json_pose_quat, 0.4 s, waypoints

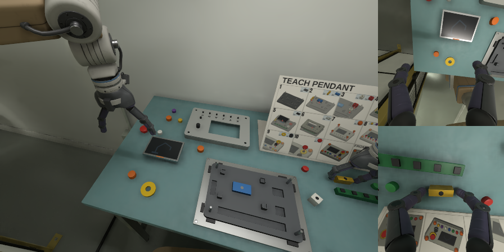R 401 -525 22, 0 0 -100, 10 99 0, 62, tips 0 -39 146, 0 39 147. L 414 206 210, 0 0 -100, 0 -100 0, 126, tips 0 75 146, 0 -74 147. Base. Camera 101 3 564, 69 5 -72, 7 -100 0
{"right": {"position": [0.401, -0.525, 0.022], "rotation": [0.000, -0.052, -0.999, -0.002], "gripper": 0.062, "thumb": [0.000, -0.039, 0.146], "index": [0.000, 0.039, 0.147]}, "left": {"position": [0.414, 0.206, 0.210], "rotation": [0.000, 1.000, 0.000, -0.001], "gripper": 0.126, "thumb": [0.000, 0.075, 0.146], "index": [0.000, -0.074, 0.147]}, "base": [0.000, 0.000, 0.000]}

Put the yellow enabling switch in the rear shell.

{"right": {"rotation": [0.001, -0.056, -0.998, -0.003], "gripper": 0.059, "thumb": [0.000, -0.037, 0.146], "index": [0.000, 0.037, 0.147]}, "left": {"rotation": [0.001, 1.000, 0.000, -0.001]}}
